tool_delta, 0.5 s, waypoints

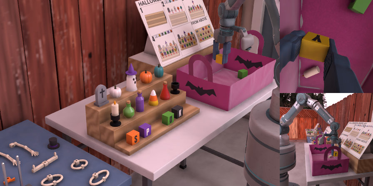R 405 757 1931, 0 100 0, 66 0 -75, 38. Base. Camera 861, 0 43 90, 100 1 0

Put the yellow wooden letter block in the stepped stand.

R361544401500500555490 B500500500
